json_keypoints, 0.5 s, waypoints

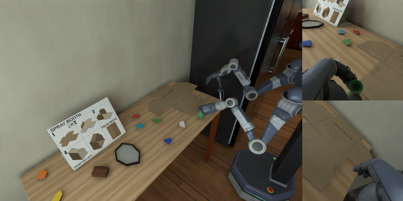R 586 -20 157, 0 0 -100, 100 0 0, 96, tips 15 -12 123, 21 106 124, 4 106 125, -13 107 122, -28 104 102. L 577 257 94, 56 -44 -71, -62 -79 0, 18, tips 15 -29 124, 24 -60 125, 6 -63 125, -10 -40 62, -21 -39 56. Base. Camera 274 1286 946, 49 -64 -59, -82 -57 -7
{"right": {"points": [585.9, -19.4, 277.5, 527.7, -19.8, 157.6, 643.7, -19.8, 157.3], "thumb": [14.9, -11.9, 123.1], "index": [21.1, 105.6, 124.2], "middle": [3.9, 106.2, 125.3], "ring": [-12.6, 106.7, 121.6], "little": [-28.2, 104.3, 102.2]}, "left": {"points": [510.1, 309.3, 178.8, 565.0, 242.2, 93.8, 588.4, 271.9, 93.8], "thumb": [15.4, -29.0, 123.9], "index": [23.8, -60.1, 125.1], "middle": [6.0, -63.5, 124.8], "ring": [-9.9, -40.0, 61.6], "little": [-21.2, -39.5, 55.7]}, "base": [0.0, 0.0, 0.000]}

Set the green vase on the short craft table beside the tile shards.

{"right": {"points": [585.8, -18.9, 277.9, 527.5, -19.3, 158.0, 643.5, -19.3, 157.8]}, "left": {"points": [511.0, 309.0, 188.4, 569.8, 247.6, 103.0, 584.2, 265.8, 103.0], "thumb": [17.1, -53.6, 115.0], "index": [21.3, -48.7, 121.0], "middle": [6.0, -49.1, 118.9], "ring": [-9.8, -41.0, 56.7], "little": [-21.3, -41.3, 51.4]}}
